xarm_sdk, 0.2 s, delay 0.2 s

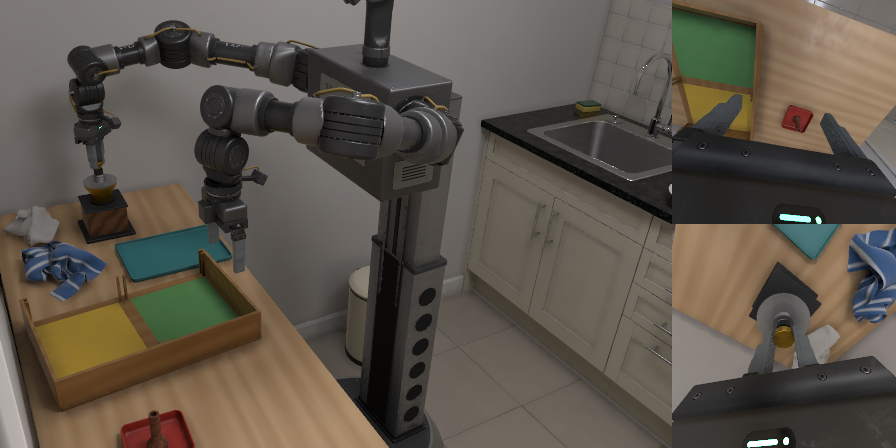R 599 -536 217, 0 0 -100, 70 72 0, 26. L 537 233 326, 0 0 -100, 0 100 0, 110. Base. Camera 957 1265 1010, -48 -73 -49, -85 52 5
right.set_servo_cartesian([598.9, -535.7, 217.1, -179.8, 0.0, 136.0])
right.set_gripper_position(203)
left.set_servo_cartesian([537.4, 233.1, 326.3, 180.0, 0.0, -180.0])
left.set_gripper_position(850)
base.move(0.0, 0.0, 0.0)

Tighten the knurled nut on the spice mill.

right.set_servo_cartesian([600.4, -535.8, 216.0, -179.8, -0.1, 134.2])
right.set_gripper_position(319)
left.set_servo_cartesian([538.2, 232.9, 326.3, 180.0, 0.0, -180.0])
